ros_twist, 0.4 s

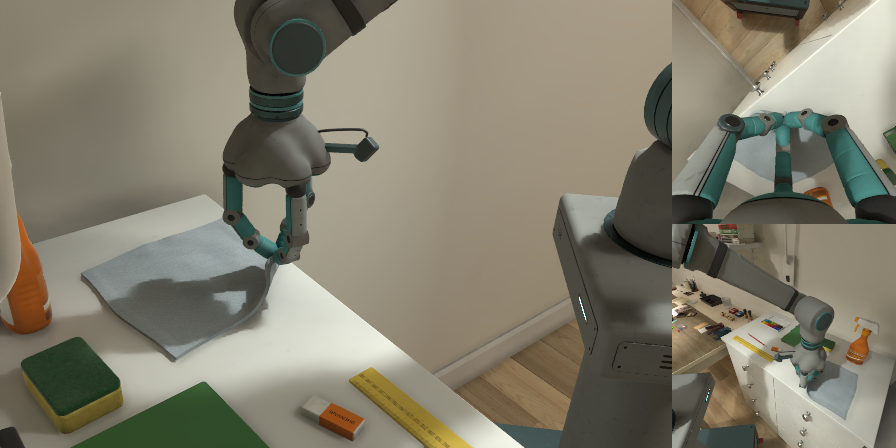R 532 135 50, 0 0 -100, 41 91 0, 2, tips 0 -12 175, 10 5 175, -9 4 174. Camera 382 849 508, 9 -86 -50, -99 -13 3

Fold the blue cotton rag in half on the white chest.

twist: {linear: {x: 0.035, y: 0.001, z: 0.023}, angular: {x: 0.00, y: 0.00, z: 0.00}}
gripper: {position: 0.000}
thumb: {thumb_x: 0.000, thumb_y: 0.000, thumb_z: 0.000}
index: {index_x: 0.000, index_y: 0.000, index_z: 0.000}
middle: {middle_x: 0.000, middle_y: 0.000, middle_z: 0.000}
